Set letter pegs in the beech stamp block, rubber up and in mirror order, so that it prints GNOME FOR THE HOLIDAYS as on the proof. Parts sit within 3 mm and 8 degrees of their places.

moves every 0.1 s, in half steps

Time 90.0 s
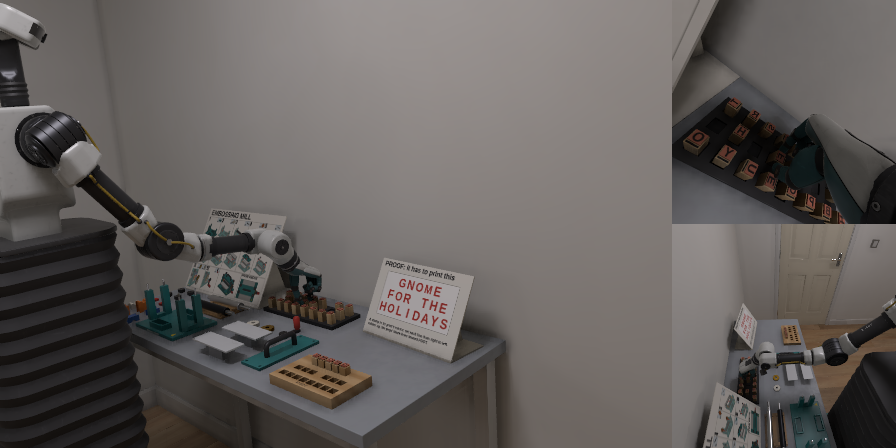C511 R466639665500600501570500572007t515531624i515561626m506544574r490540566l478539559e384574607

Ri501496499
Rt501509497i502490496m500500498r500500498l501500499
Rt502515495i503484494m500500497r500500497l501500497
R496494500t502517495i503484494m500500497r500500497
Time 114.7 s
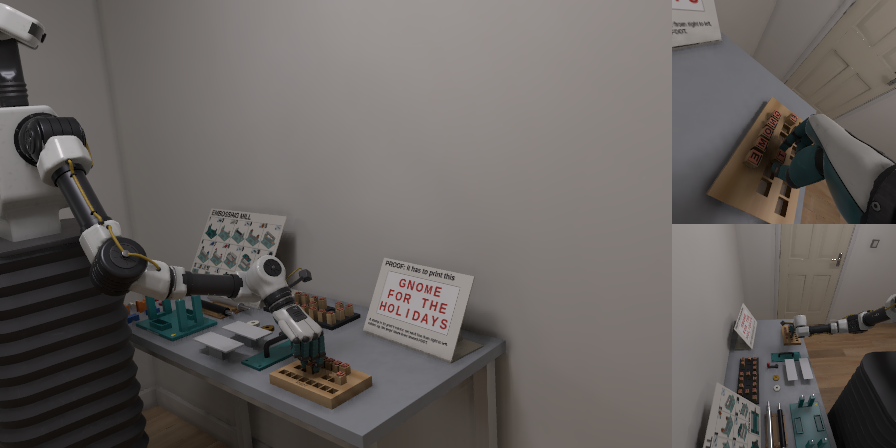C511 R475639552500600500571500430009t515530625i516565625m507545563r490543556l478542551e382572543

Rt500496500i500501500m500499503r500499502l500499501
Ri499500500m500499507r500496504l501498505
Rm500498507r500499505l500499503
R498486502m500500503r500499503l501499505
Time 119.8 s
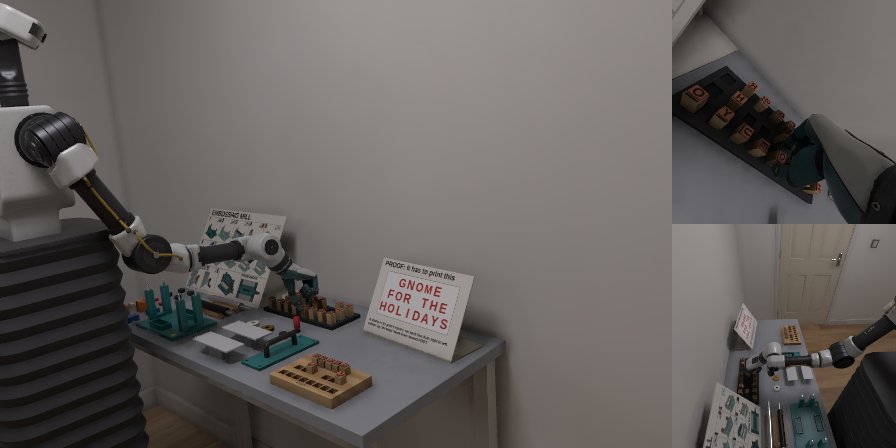C511 R466639653513598488570500571006t515531625i516561626m506544574r490540566l478539559e377579600

Rt502517494i503483493r500500497l501500497
R496496500m500500497
R496486500t501518494i502483494m500500497r500500497l501501497
R496472500i502483494m500500497r500500497
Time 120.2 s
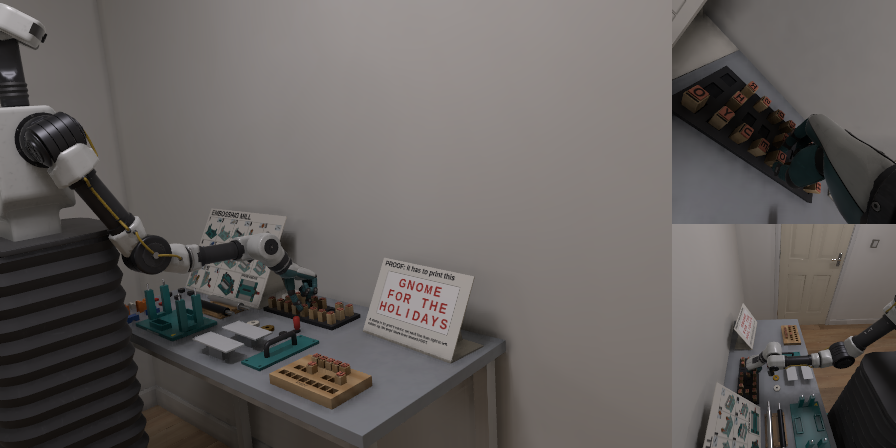C511 R466638653513598488570500571005t515532624i516560625m506544570r491540562l479540556e377580600

R498454502m500500497l500500498
R498444498t502517494m500500497r500500497l500500498
R503448482
R507458460m500500497r499501497l500501498
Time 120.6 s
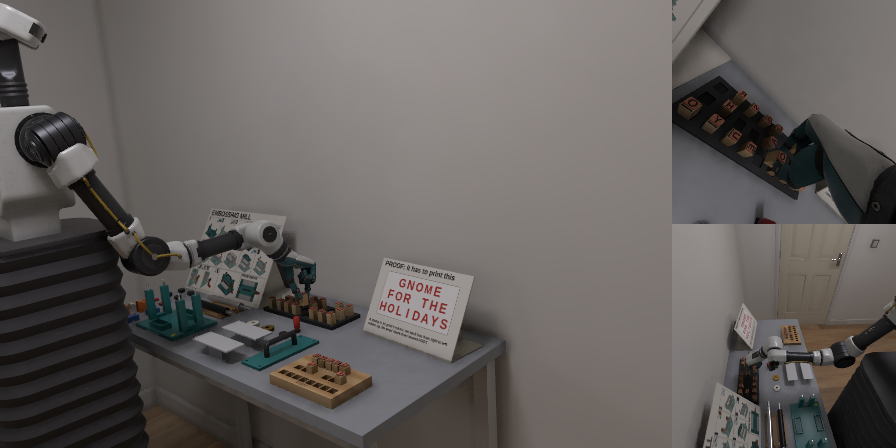C511 R467629651513598488570500571004t515532624i516560626m507544567r491540559l479540553e377580599

R516466424502498500500
R521468397502496502500m500500497l500501498
R526472375502494502500
R528476369m500501498r500501499l500501499
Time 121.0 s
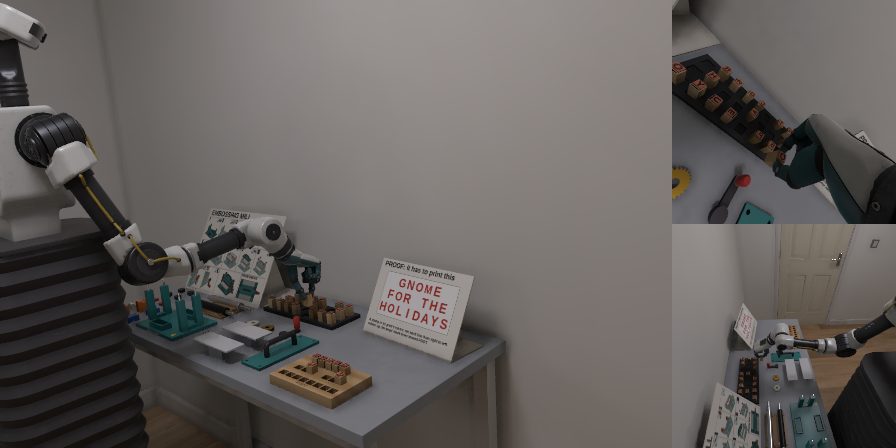C511 R471624631513599489568499573005t515533624i516560626m507544564r490541557l478541551e380581581

R530480367502496502500
R530484369500496502500
R528488369500496502500r500502499
R526492369500496502500
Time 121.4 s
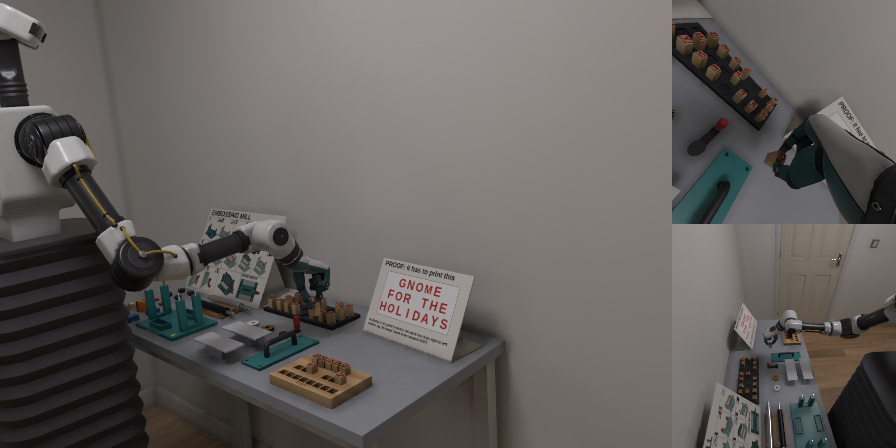C511 R477622605512599490566500575005t515533624i516560626m507545563r490543556l478542551e387575555

R526494367
R524496367
R522500367498502502500
R520502367
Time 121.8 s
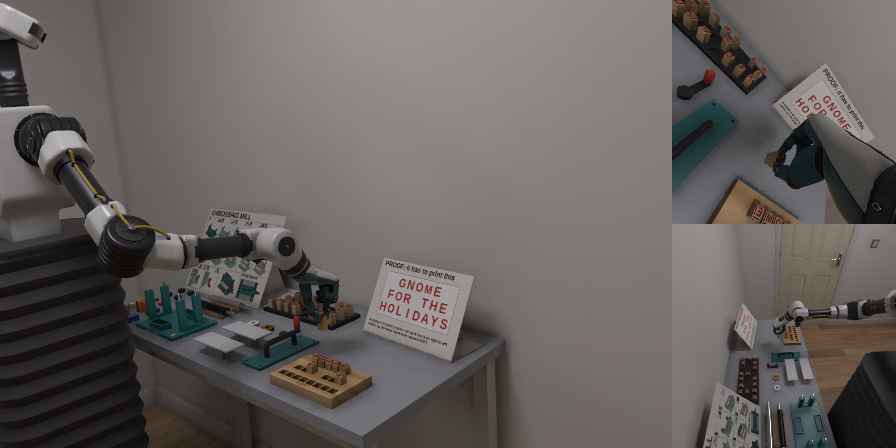C511 R482622579511599490566501575005t515533624i516560626m507545563r490543556l478542551e391560533

R518506367498504500500
R514508366498506498500
R512512370498508498500
R510514378498506496500
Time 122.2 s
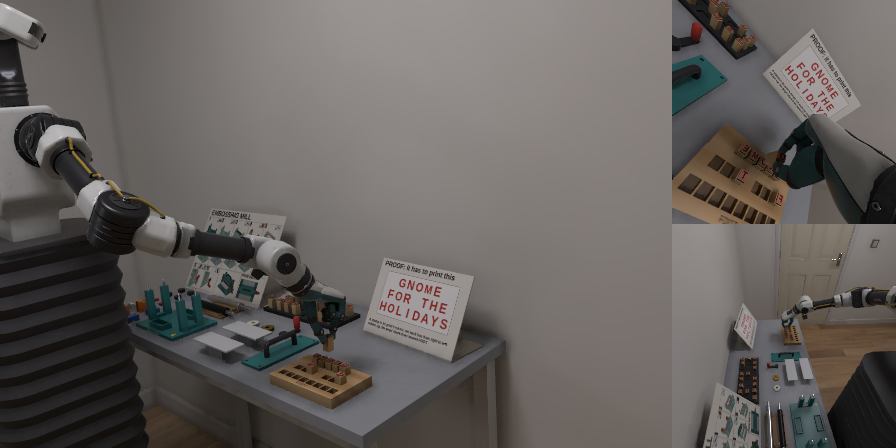C511 R486625553511599488569501573005t515533624i516560626m507545563r490543556l478542551e393545522

R507516404498506496500
R502520436
R499528470
R498534492
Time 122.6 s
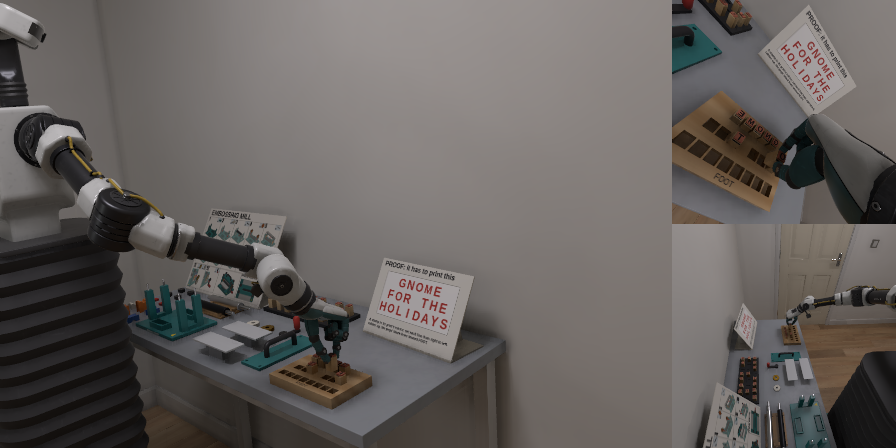C511 R487630541513598488570500571005t515533624i516560626m507545563r490543556l478542551e394544522

R498524504
hold
hold
hold
Rt503517495
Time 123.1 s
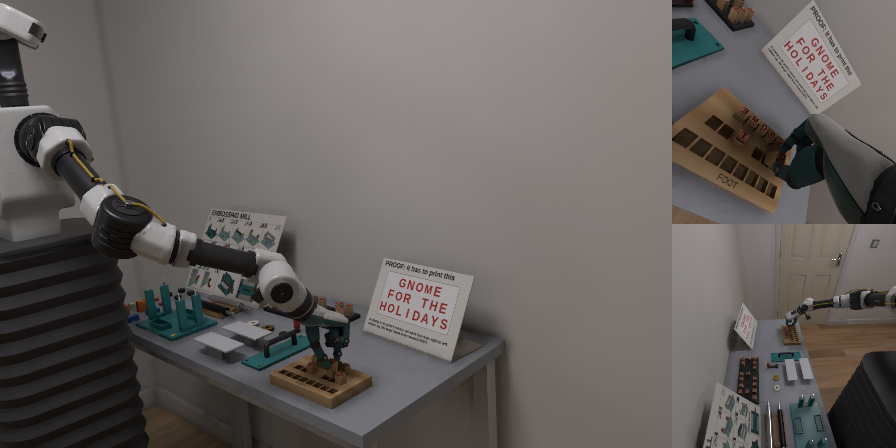C511 R487633541512598488570500571005t515533624i516560626m507545563r490543556l478542551e394548525

hold
hold
hold
hold
R496494504
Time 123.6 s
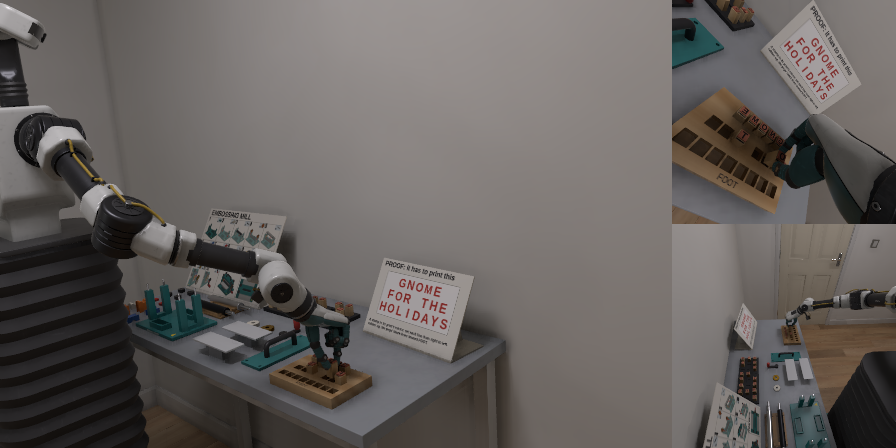C511 R487633541512598487570500571005t516532624i516560626m507545563r490543556l478542551e394548525

R496494506
hold
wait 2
R498496502
hold
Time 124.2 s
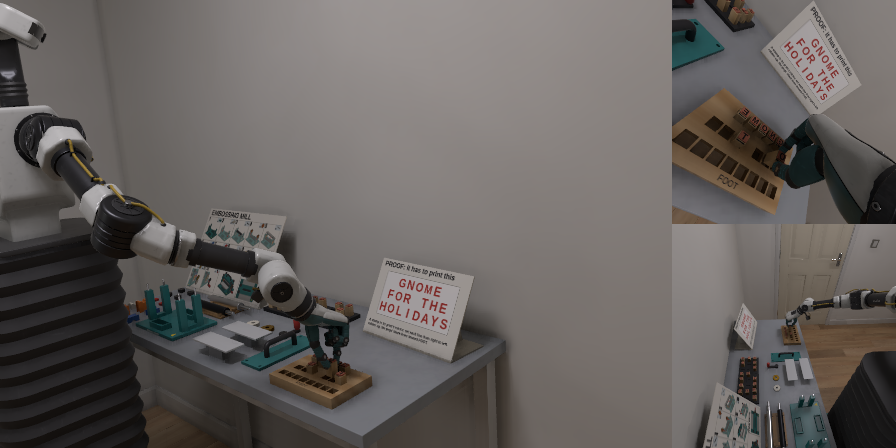C511 R487632542513598487570500571005t516532624i516560626m507545563r490543556l478542551e393548525

hold
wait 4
R496502502
R496508500
R498510500
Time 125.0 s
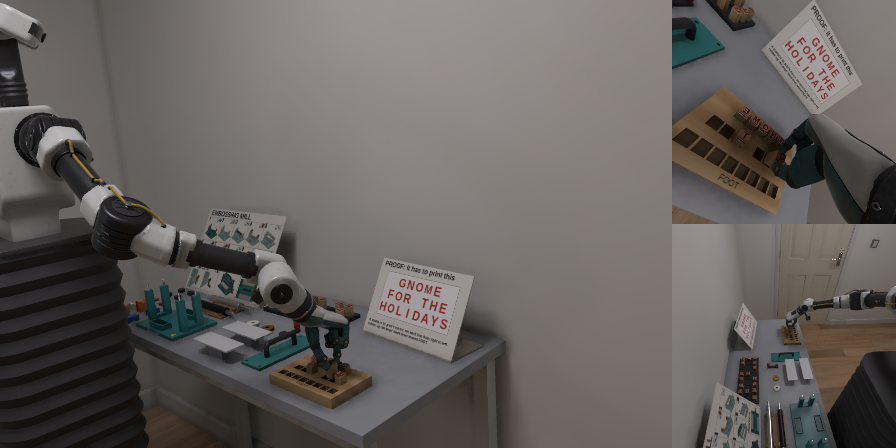C511 R487634541513598488570500571005t516532624i516560626m507545563r490543556l478542551e393549525

R500506500
R502504502
R502504502500500500500
hold
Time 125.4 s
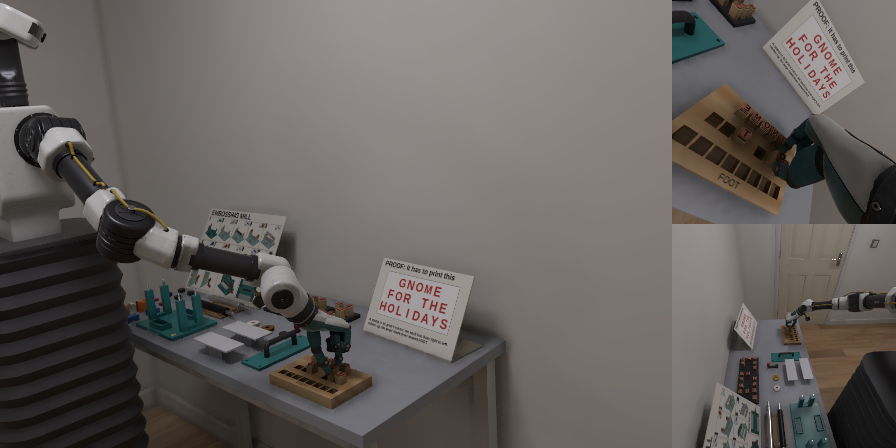C511 R488636541512598488570500571005t516532624i516560626m507545563r490543556l478542551e394551528

hold
hold
hold
hold
R496502502
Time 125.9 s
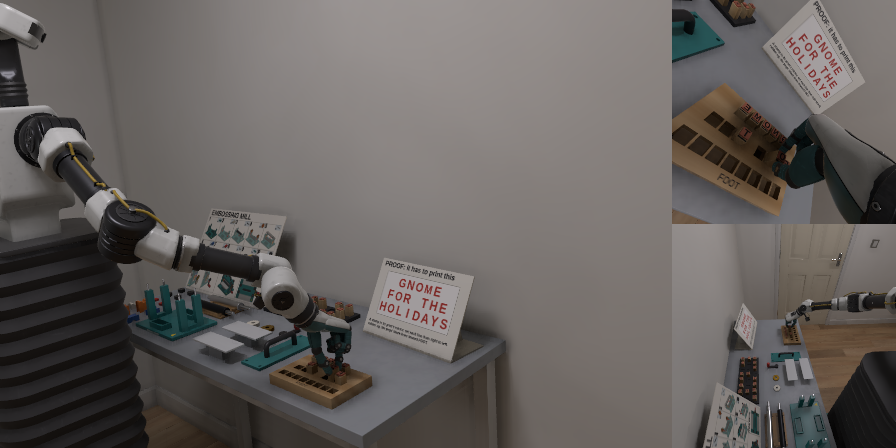C511 R488636541512598488570500571005t516532624i516560626m507545563r490543556l478542551e394551528

R496510502
R496512502
R496508504t501513496i502487496
Rt501504499i501496499
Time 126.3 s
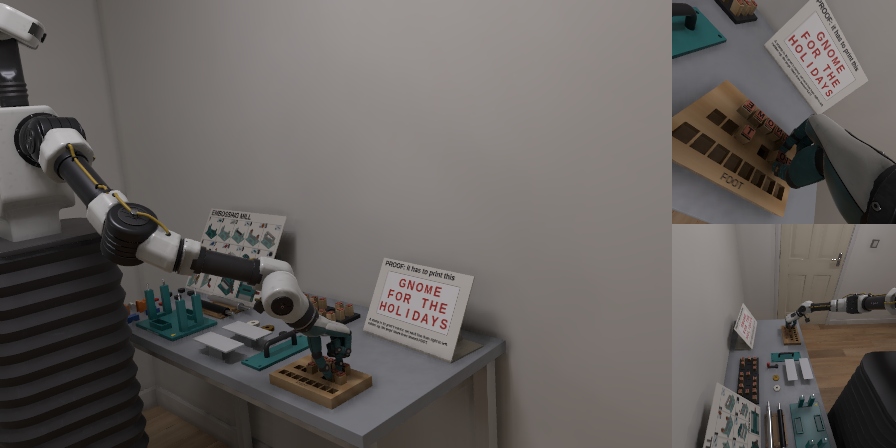C511 R487638541512598488570500571005t516532624i516560626m507545563r490543556l478542551e394553530

Rt500499500i500501500
Rt500497500i500503500
R498498502t500495500i499505500
Rt500495500i499506500m500499505r500498504l501498502
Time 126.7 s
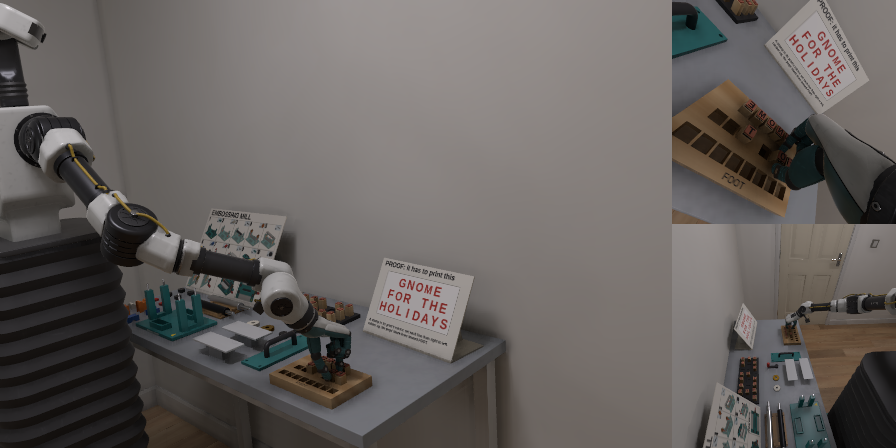C511 R487639541512598488570500571010t515529624i515563626m507545563r490543556l478542551e394553530

Rt500498500m500499504l501497503
Ri500505500m500499507r500498507l500498505
Rr500500504
R500486504i500505500m499501504r500500502l501500503
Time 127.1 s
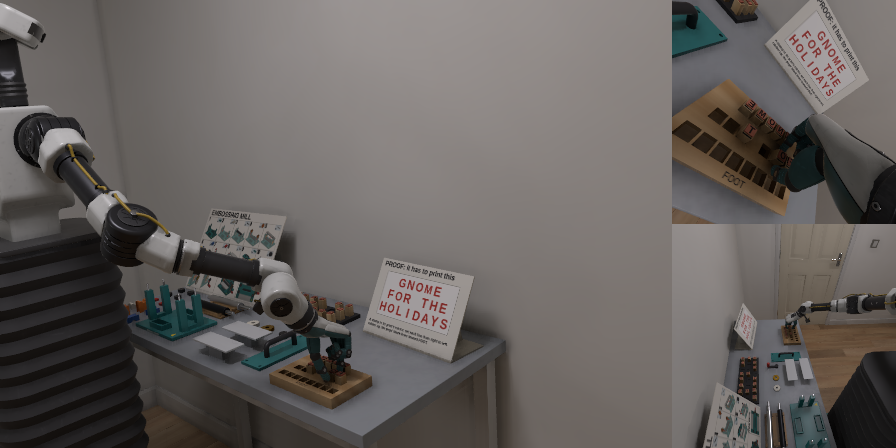C511 R487639541513598488570500571013t515527624i515565625m507543569r490541562l478539555e394553530

R500478504i499505500m499500502r500500502l501500502
R498468504m500500502
R496466506t499502500i499499501m500500503r500499503l500500502
R495466522t500505499i500497500m500500502
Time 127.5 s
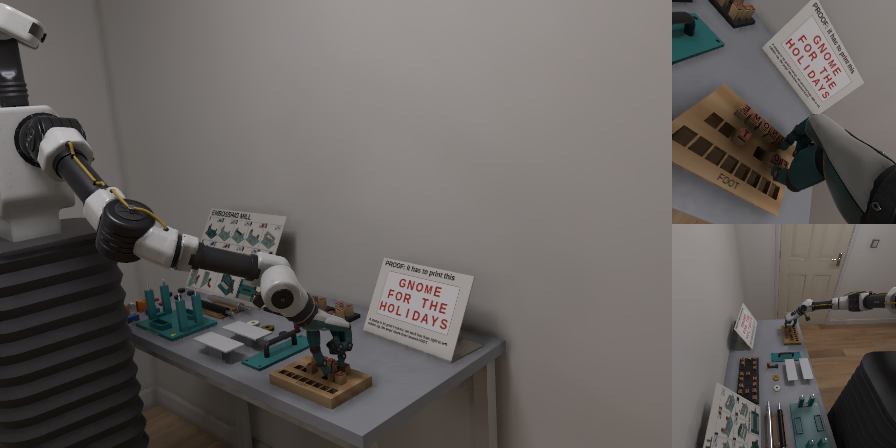C511 R487635541513598488570500571015t515527624i515569625m506544572r490541564l479539558e394550527

R493468544502498502500t501511498i502490498m500500499r500500499l500501499
R487470582504496504500t500503499i500496499m500500501r500500501l500500501
R484474612504494506500t500505499i500493499m500500499r500500499l500500499
R482480635504494506500t499494501i499503501m500500501r500500501l500500501
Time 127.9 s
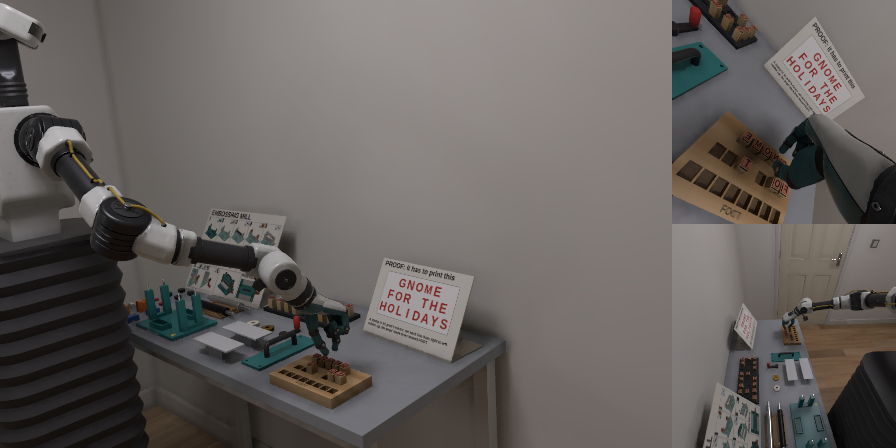C511 R486629555511599490568500573004t515534623i516562624m506543573r490540565l478539559e393550525

R482484639504494504500m500500501
R481488643506496504500
R480490641506496504500
R478492641506498504500
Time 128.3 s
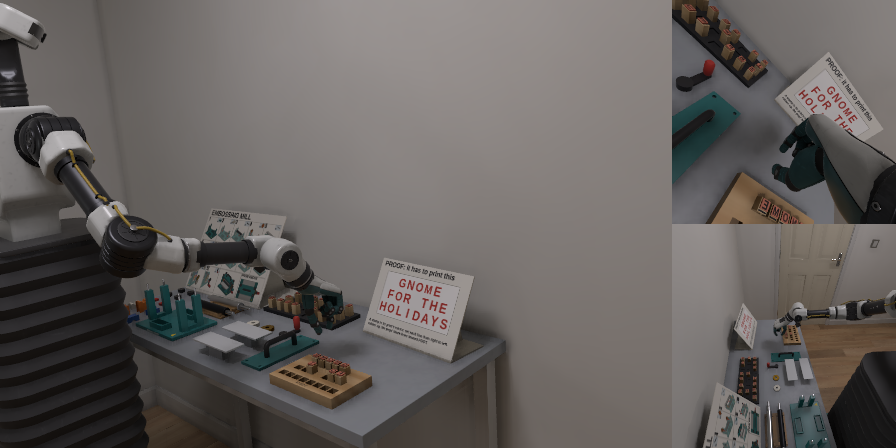C511 R482627582508599493566500575010t515529624i515564625m506544574r490540566l478539559e391562537

R476494639504498504500
R474496639504500502500
R472496641504500502500
R470496639504500502500
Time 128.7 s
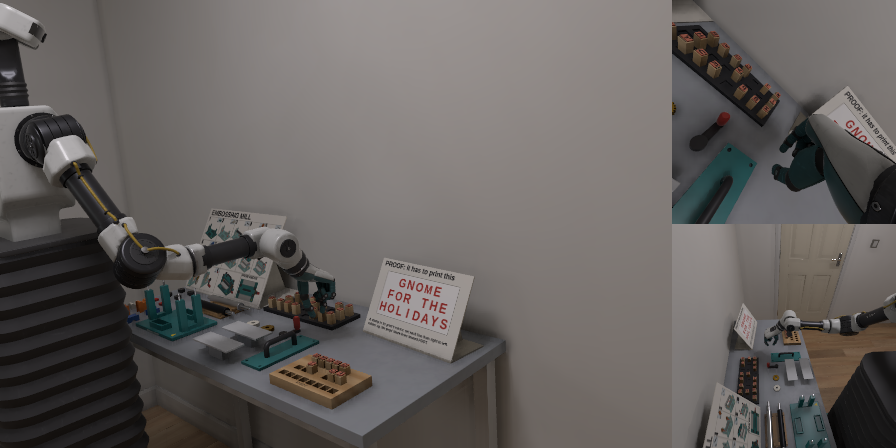C511 R477627609505600496566499575010t515529624i515564625m506544574r490540566l478539559e388574556

R470498641504502502500
R468500637502504502500
R466500639502504502500
R466500635502504502500
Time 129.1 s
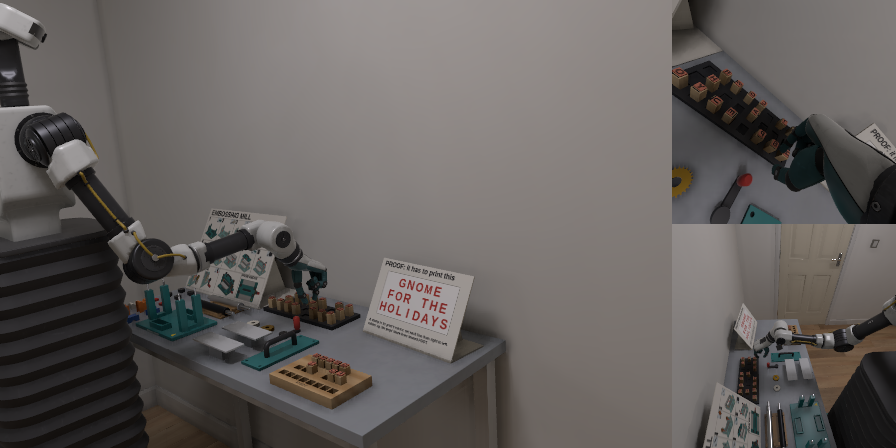C511 R472627633504600498567499574010t515529624i515564625m506544574r490540566l478539559e384579581

R464502637502504502500
R464502635502504502500
R464504635502504502500
R466508631
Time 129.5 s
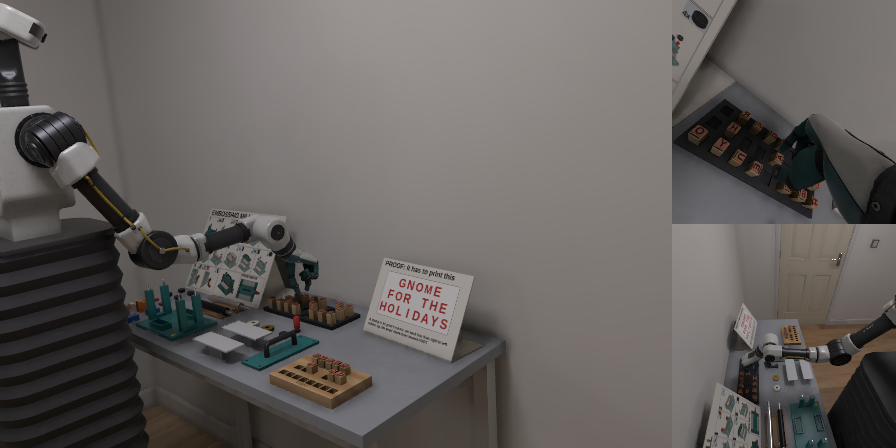C511 R466628660501600499569500572010t515529624i515564625m506544574r490540566l478539559e381577603

R466512625502502502500
R473514599
R482518567
R491516532
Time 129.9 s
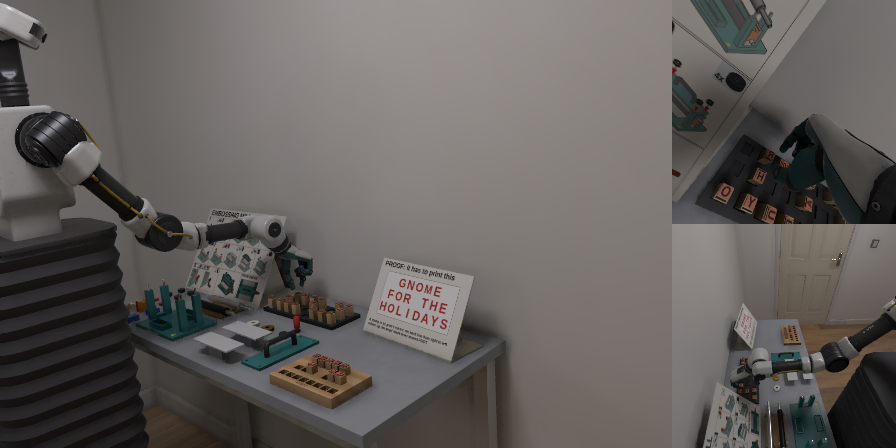C511 R460632683500600500570500572010t515529624i515564625m506544574r490540566l478539559e381569619

R494512512
R496506500
R498500500500502500500
hold
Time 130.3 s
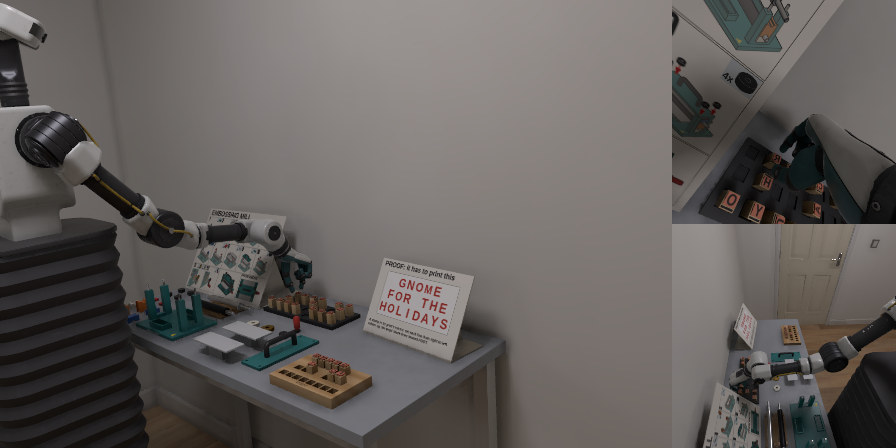C511 R459634685500600500570500571010t515529624i515564625m506544574r490540566l478539559e381568620

R498496500
hold
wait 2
R498496500
hold
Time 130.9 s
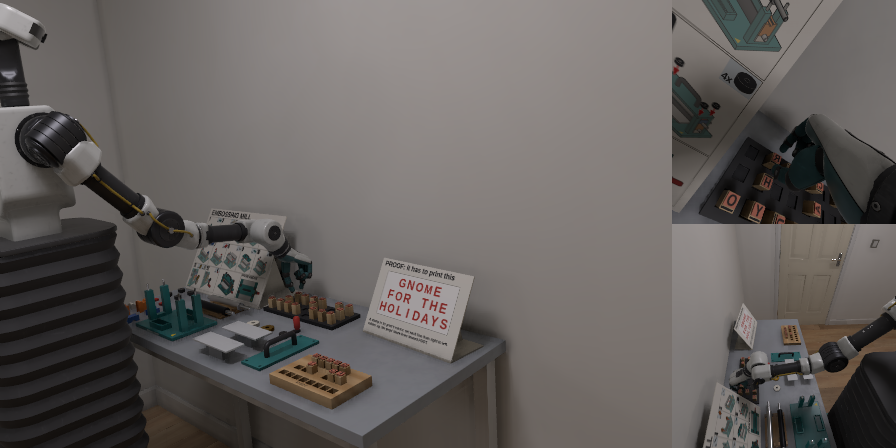C511 R459634685500600500570500571010t515529624i515564625m506544574r490540566l478539559e381568620

hold
hold
hold
hold
hold
hold
R498496498
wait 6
R500506500
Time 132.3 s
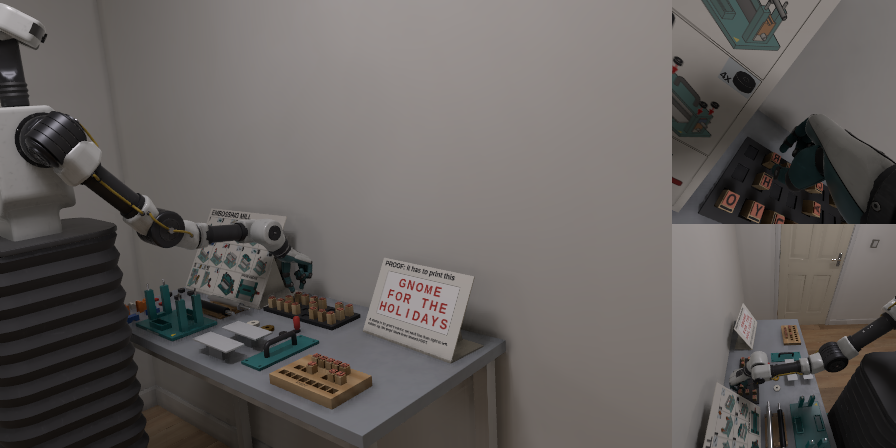C511 R460634684500600500570500571010t515529624i515564625m506544574r490540566l478539559e381568620

R502514502
R502520500
R498518500
R496514500
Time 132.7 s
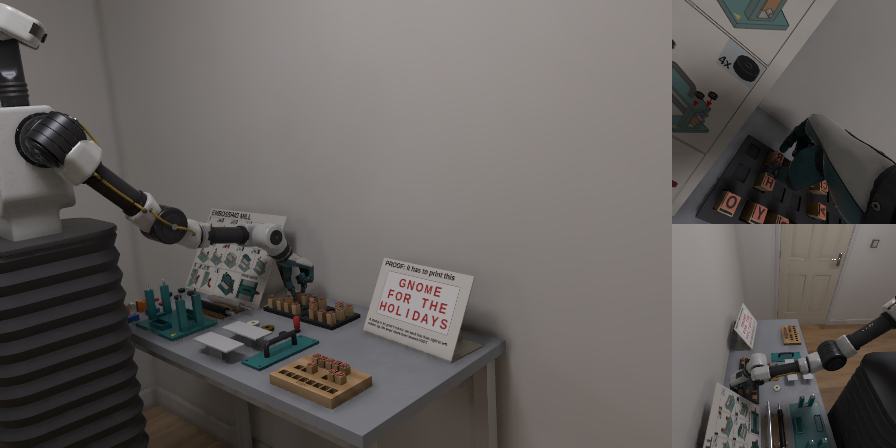C511 R460638684500600500571500571010t515529624i515564625m506544574r490540566l478539559e383566621

R496506500t500505500i500496500
hold
R498498500i500496500
hold
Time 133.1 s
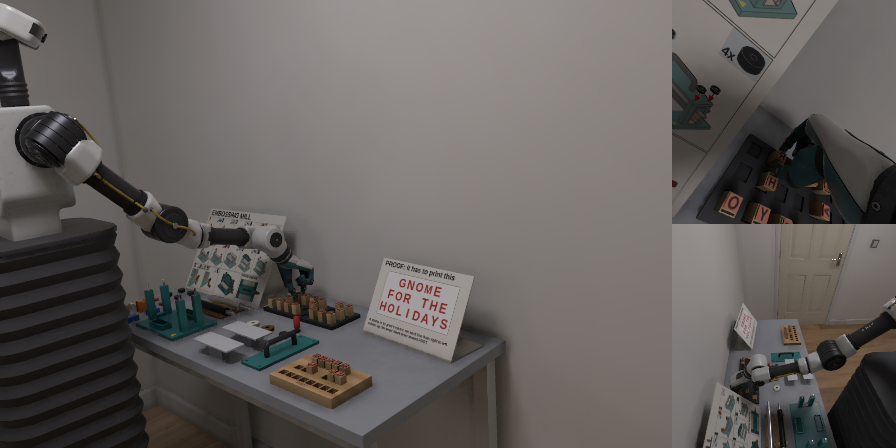C511 R460640685500600500570500571006t515532624i515562626m506543574r490540566l478539559e384565622

Rt501508497i501492497m500500498r500500498l501500499
Rt502515495i503486495m500500497r500500497l501500497
R496494500t502516494i503485494m500500497r500500497
R496484500t502516495m500500497r500500497l501500497
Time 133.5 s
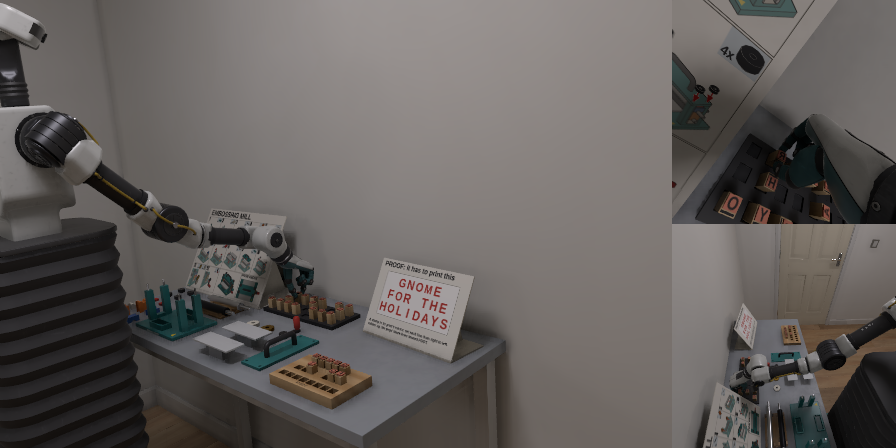C511 R460640685500600500571500571004t515533624i516561625m506544572r490540563l479539557e384565622

R496472500m500500497r500500497
R498454500i502485495m500500497r500500497l500500498
R498444498m500500497r500500497l500500498
R501446482
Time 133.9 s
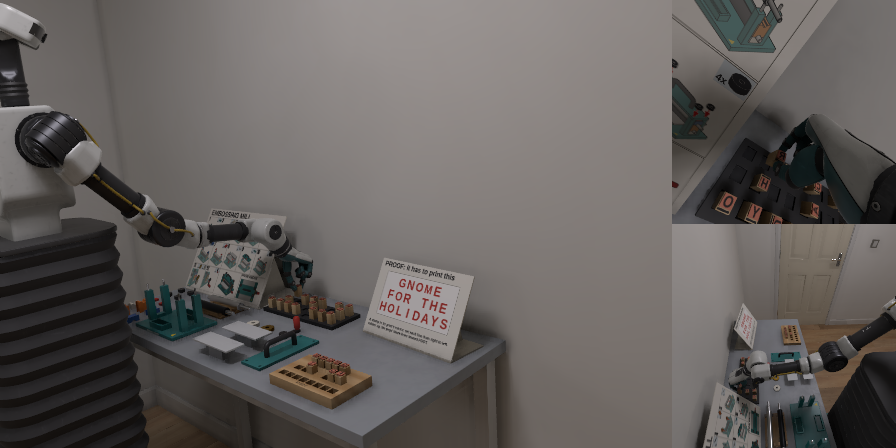C511 R460633684500600500570500571004t515533624i517561625m507544568r490540560l479539554e381568620

R505456458500498500500m500500497r500501498l500501498
R514466422502496500500
R521470393m500500497r499501498
R526476375502496502500
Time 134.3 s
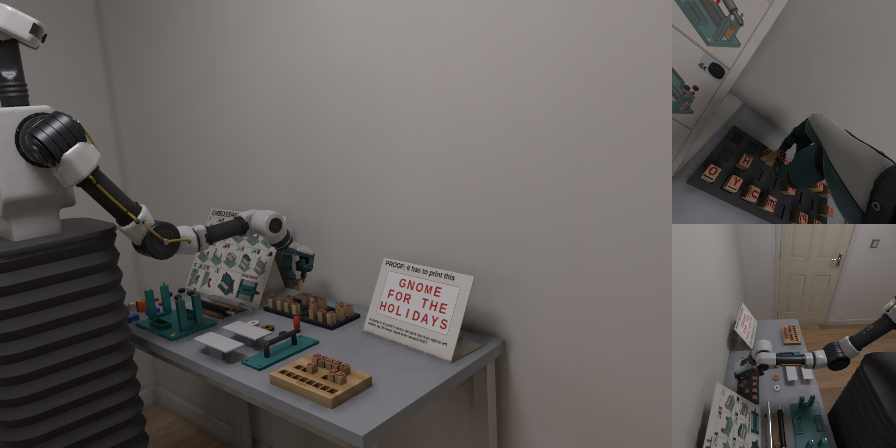C511 R463626672500600501569499572004t515533624i517561625m507544565r490541557l479540552e380574609

R528478367502494502500m500501498r500501499l500501499
R528482367502494502500
R528486365502494502500
R528490367500494504500r499501499
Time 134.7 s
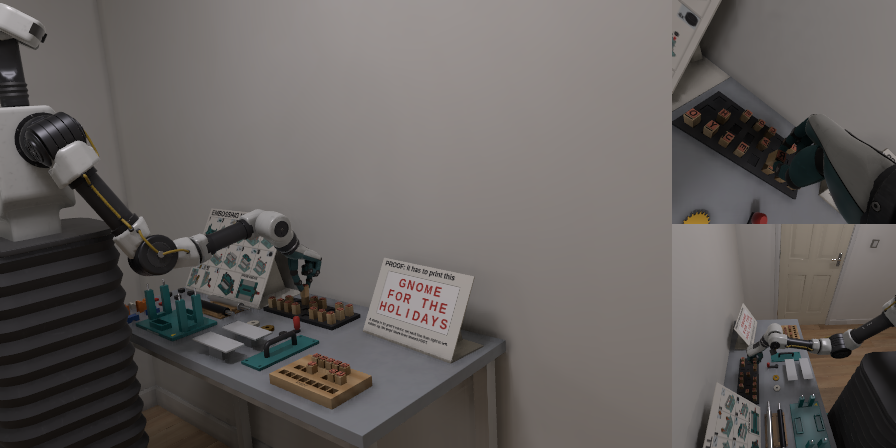C511 R469623645499600502567499575005t515533624i517561625m507545563r490542557l478541551e385579586

R528490367500494504500
R526492367
R524494367500498502500
R522496367500498502500
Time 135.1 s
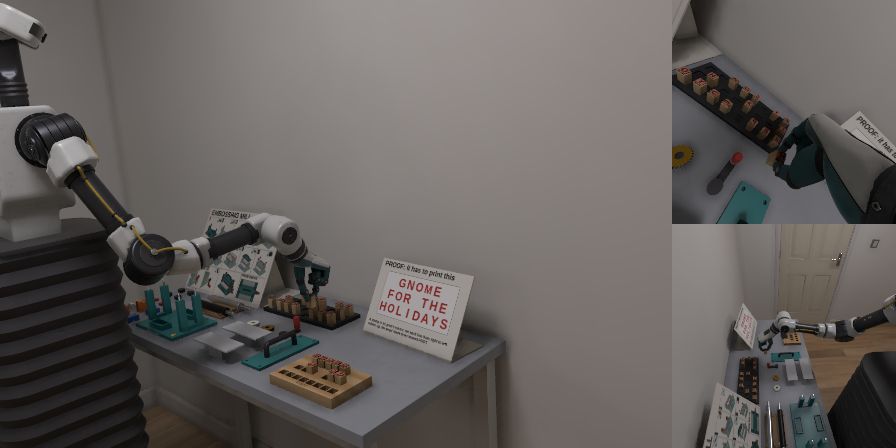C511 R474622620497600502564500576005t515533624i517561625m507545563r490542556l478541551e390574562

R522496363
R518498365
R518498365498502500500
R514500366
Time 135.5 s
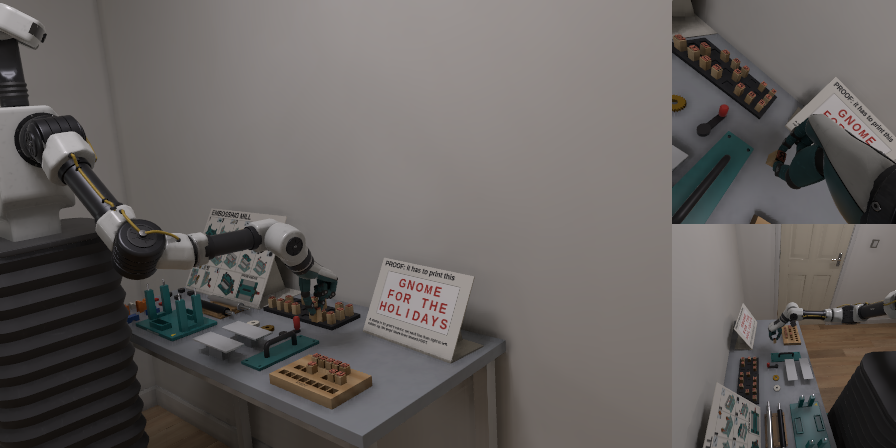C511 R478622596497600502564501577005t515533624i517561625m507545563r490542556l478541551e394562540

R514502364498504500500
R512504364498506498500t503515495r500501500
R510506364498508498500
R508510368498508496500
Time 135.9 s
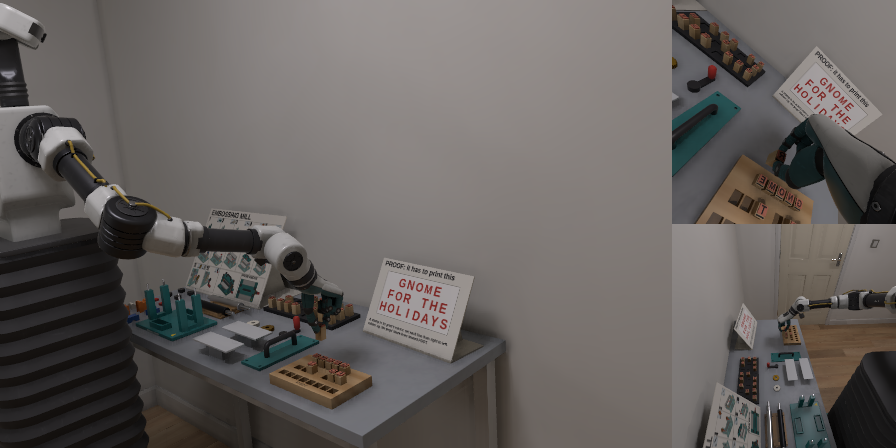C511 R482624566498600501567501574005t516533624i517561625m507545563r490543556l478541551e395547526

R506512376498508496500
R503516406
R502520438500504498500
R499530470
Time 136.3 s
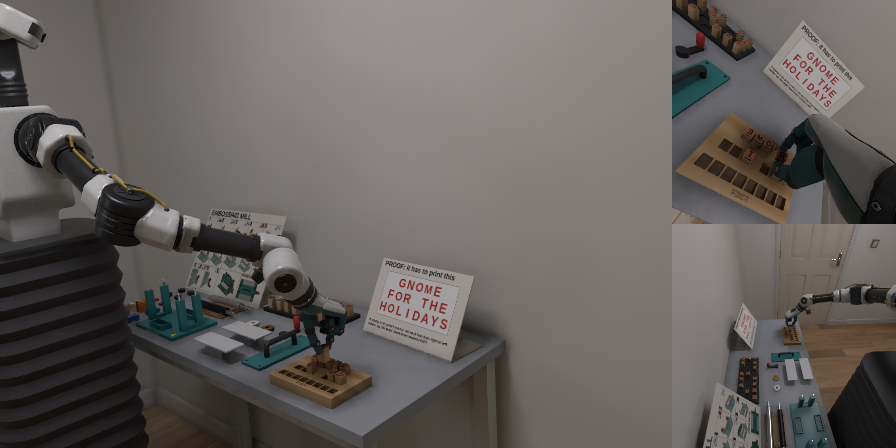C511 R483627546500600500570500572005t516533624i517561625m507545563r490543556l478541551e396542523

R498534492
R496526502498500500500
hold
hold
